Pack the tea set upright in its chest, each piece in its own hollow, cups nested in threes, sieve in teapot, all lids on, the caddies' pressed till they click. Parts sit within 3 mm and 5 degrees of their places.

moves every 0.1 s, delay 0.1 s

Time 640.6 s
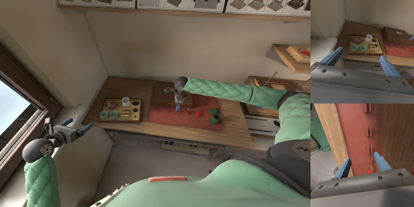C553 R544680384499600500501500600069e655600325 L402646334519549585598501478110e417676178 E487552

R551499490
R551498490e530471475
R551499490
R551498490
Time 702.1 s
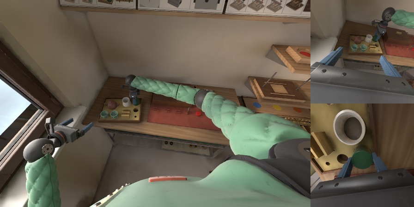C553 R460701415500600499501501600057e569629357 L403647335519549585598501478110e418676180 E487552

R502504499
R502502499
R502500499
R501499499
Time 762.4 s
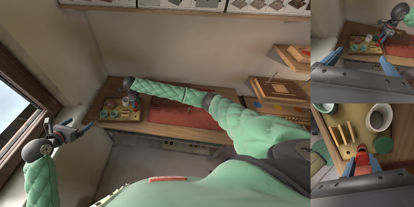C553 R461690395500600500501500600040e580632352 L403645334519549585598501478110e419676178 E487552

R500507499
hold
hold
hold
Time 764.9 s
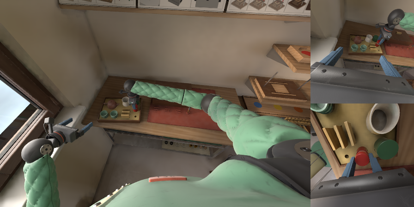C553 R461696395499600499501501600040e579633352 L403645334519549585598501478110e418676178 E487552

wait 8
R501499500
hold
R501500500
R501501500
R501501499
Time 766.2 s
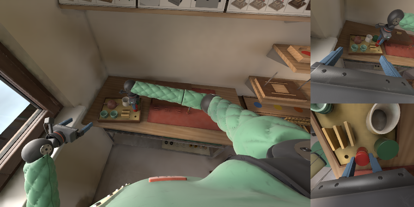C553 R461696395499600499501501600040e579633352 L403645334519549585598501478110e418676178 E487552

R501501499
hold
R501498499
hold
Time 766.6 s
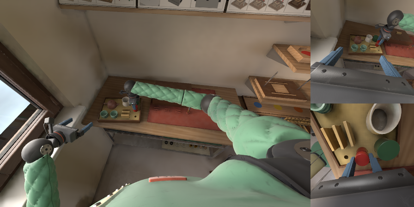C553 R461697395499600499501501600040e579633351 L403645334519549585598501478110e418676178 E487552

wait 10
R501499499
hold
hold
R501499499
R501500499
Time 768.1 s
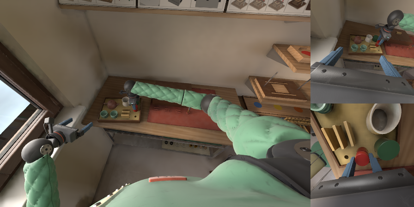C553 R461697395499600499501501600040e579633351 L403645334519549585598501478110e418676178 E487552

R501501499
R501501500
R501501500
R500501500
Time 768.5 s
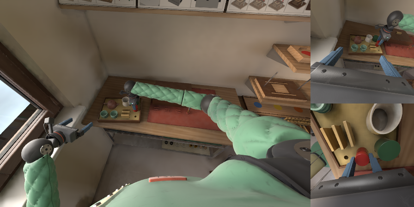C553 R461698395499600499501501600040e579633351 L403645334519549585598501478110e418676178 E487552

R500501499
R501501499
hold
R501500499
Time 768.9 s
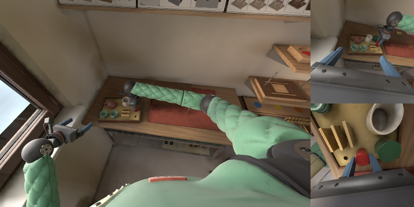C553 R461699395499600499501501600040e578634351 L403645334519549585598501478110e418676178 E487552

R501501499
R501502499
R501499499
hold
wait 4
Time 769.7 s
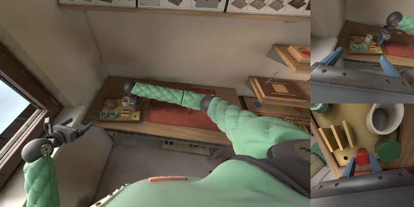C553 R461699395499600499501501600040e578634351 L403645334519549585598501478110e418676179 E487552

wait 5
R501500499500500500490
hold
R501502499
R501503499
R501505499
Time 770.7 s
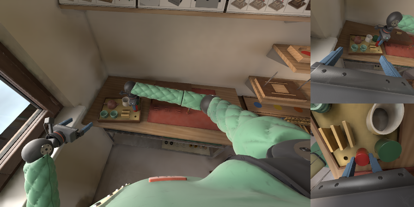C553 R461699396499600499501501600039e578634351 L403645334519549585598501478110e418676179 E487552

R501506499
R501507499
R501507499
hold
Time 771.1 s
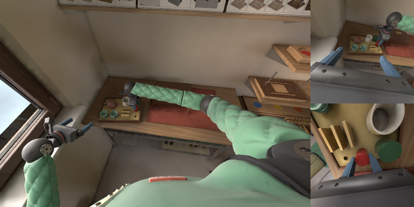C553 R461699396499600499500501600039e578634352 L403646335519549585598501478110e418676179 E487552

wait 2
R502505499
R502503499
R502500499
R501498499
R501496499
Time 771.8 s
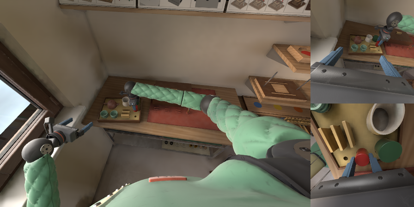C553 R461699396499600499501501600039e578634351 L403646335519549585598501478110e418676179 E487552

R501495499
R501494499
R501495499
hold
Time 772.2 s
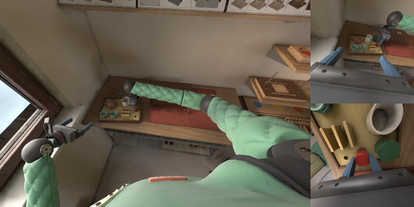C553 R461698395499600499501501600039e578634351 L403645334519549585598501478110e418676178 E487552

hold
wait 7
R501500499
hold
R502501498
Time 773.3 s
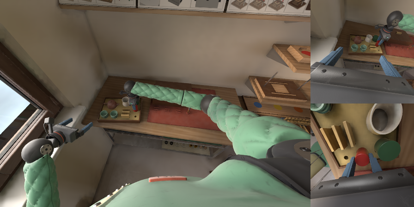C553 R461698395499600499501501600039e578634351 L403645334519549585598501478110e418676178 E487552

hold
R501501499
R501500500
R501500499
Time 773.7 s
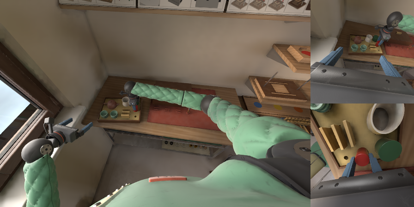C553 R461699395499600499501501600039e578634351 L403645334519549585598501478110e418676178 E487552

R501500499
hold
R501500499
R501498499
hold
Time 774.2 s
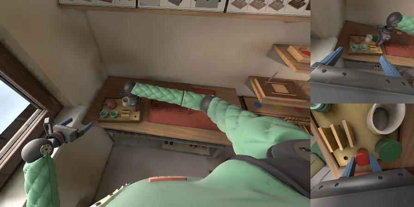C553 R461699395499600499501501600039e578634351 L403645334519549585598501478110e418676178 E487552

hold
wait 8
R501499499500500500514
R501499499500500500509
hold
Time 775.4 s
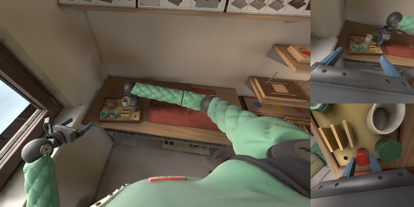C553 R461699395499600499501501600043e578634351 L403645334519549585598501478110e418676178 E487552

hold
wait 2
R501495499
R501490499
R501481500
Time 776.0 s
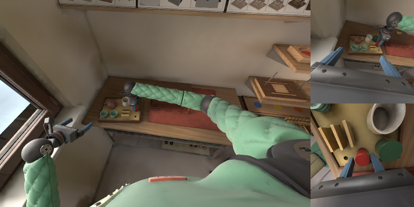C553 R461698395499600499501501600048e579634351 L403645334519549585598501478110e418676178 E487552

R503475500
R512469499
R523469498
R538478498
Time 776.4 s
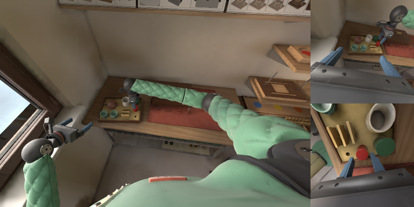C553 R463690395499600499501501600048e581631352 L403646334519549585598501478110e418676178 E487552

R549490497500500500488
R557498497
R557500497
R555501497
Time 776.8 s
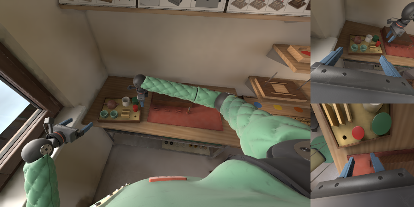C553 R481684394499600500501500600045e598628349 L403645334519549585598501478110e418676178 E487552

R556501497
R554498497e545486486
R553497497
R552497498
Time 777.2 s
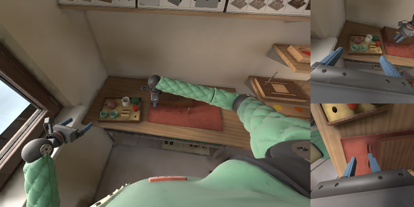C553 R506684393499600500501500600036e623622341 L403645334519549585598501478110e418676179 E487552

R553498498
R552498497
R554498496
R553498496
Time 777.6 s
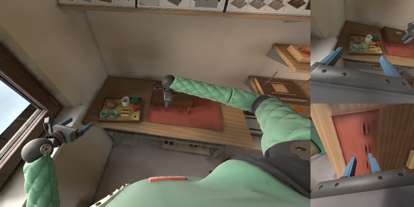C553 R527684392499600499501501600036e640615332 L403645334519549585598501478110e417676179 E487552

R554498497
R555498498
R554499498e533474479
R549502498
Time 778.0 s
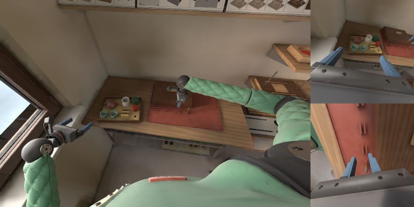C553 R549684392499600500501500600036e655605323 L402645334519549585598501478110e417676179 E487552

R544504498
R533510498
R520515498
R508516498
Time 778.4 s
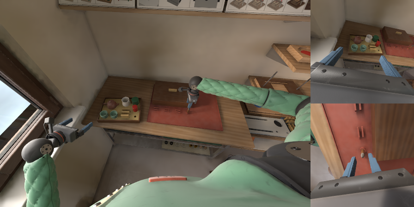C553 R565687391499600499501501600036e661600317 L402645335519549585598501478110e417676179 E487552

R503511499
hold
hold
R499498498
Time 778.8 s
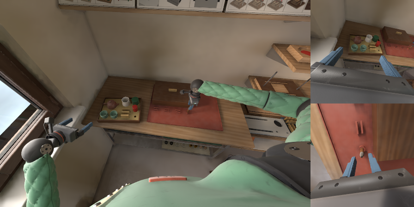C553 R567692391499600499501501600036e661601316 L402645335519549585598501478110e417676179 E487552

hold
hold
hold
R498498499
R497498499
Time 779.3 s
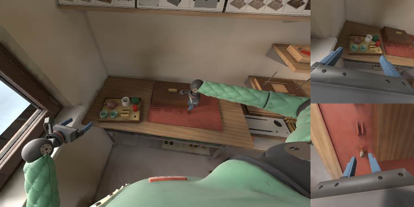C553 R567692391499600499501501600036e661601316 L402645335519549585598501478110e417676179 E487552

hold
hold
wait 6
R500501499
R500504499
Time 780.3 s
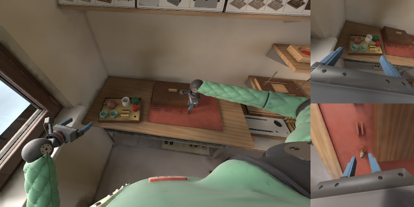C553 R567692391499600499501501600036e661601316 L402645335519549585598501478110e417676179 E487552

R500509498501500500500
R500514498
R501518498
R501519499
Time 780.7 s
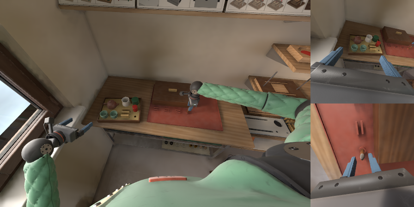C553 R567696391499600500501500600036e661603316 L402645335519549585598501478110e417676179 E487552

R501518500
R500516499
R499511498
R499506498
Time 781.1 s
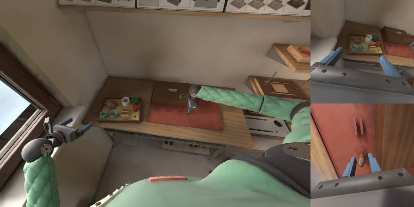C553 R567705391499600500501500600036e659607316 L402645335519549585598501478110e417676179 E487552

hold
R499499499
hold
hold
R500499499500500499496
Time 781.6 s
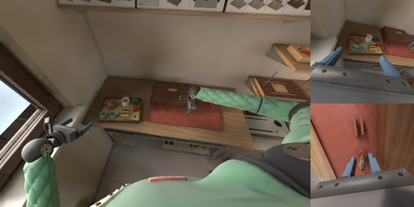C553 R567706391499600500501500600036e658607316 L402645335519549585598501478110e417676179 E487552

hold
hold
R499498499501501500496
hold
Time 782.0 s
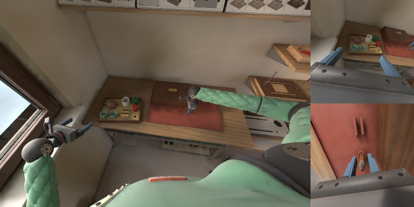C553 R567706391500600500501500600028e658607316 L402645335519549585598501478110e417676179 E487552

R499498498500500500496
hold
R500498499500500500496
hold
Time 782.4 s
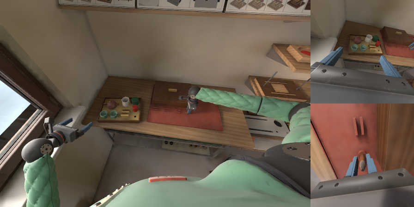C553 R567706391500600500501500600020e658607316 L402645335519549585598501478110e417676179 E487552

R499498499500500500496
hold
R499498499500500500496
hold
